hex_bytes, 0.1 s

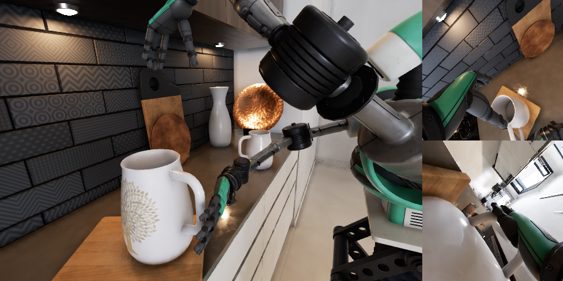R -83 294 416, -96 -6 -28, 26 24 -94, 30, tips 59 102 75, 27 143 98, 5 152 103, -17 143 99, -39 119 89. L -88 -42 553, 0 100 0, 85 0 -52, 96, tips 15 12 123, 21 -106 124, 4 -106 125, -13 -107 122, -28 -104 102. Camera 467, -1 28 96, 100 4 0

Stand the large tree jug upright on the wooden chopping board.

8018077ED800800800B2C800800800800800800800800800800800800800800800801800800800800800000800800800800800800800800800800800800800800800
